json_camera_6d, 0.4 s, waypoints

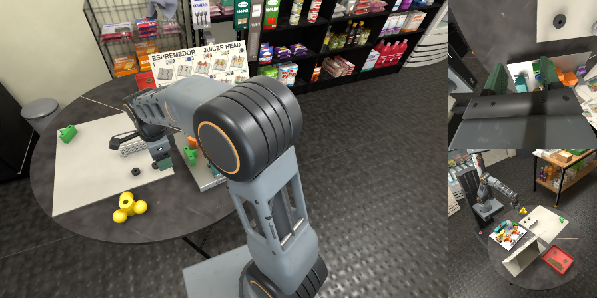R -186 24 647, 1 66 76, -48 -66 58, 60. Base. Head -20 49. Camera 665, 0 -66 -75
{"arm": {"position": [-0.186, 0.024, 0.647], "rotation": [-0.879, 0.364, -0.309, -0.477, -0.662, 0.578], "gripper": 0.060}, "base": [0.000, 0.000, 0.000], "head": [-0.350, 0.850]}

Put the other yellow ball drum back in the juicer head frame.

{"arm": {"position": [-0.304, 0.120, 0.622], "rotation": [-0.878, 0.359, -0.316, -0.478, -0.660, 0.580], "gripper": 0.056}, "base": [0.000, 0.000, 0.000], "head": [-0.351, 0.849]}
